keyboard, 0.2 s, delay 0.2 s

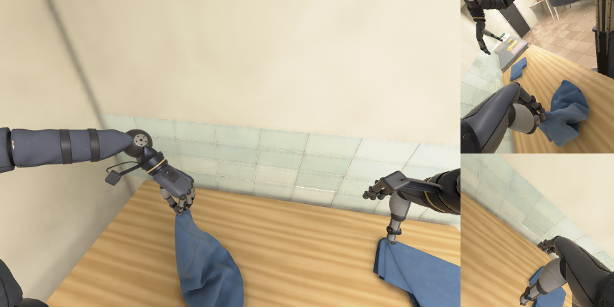R 343 365 270, 0 100 0, 19 0 98, 96, tips 15 -12 123, 21 106 124, 4 106 125, -13 107 122, -28 104 102. L -147 453 352, 0 100 0, -93 0 38, 0, tips 17 -36 123, 22 -50 126, 5 -45 125, -12 -47 122, -28 -49 109. Base. Head 19 36. Camera 1589, 0 58 81, 100 0 0

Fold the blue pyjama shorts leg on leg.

R> a8 f8 w2 q1 L> a22 f24 w9 q3
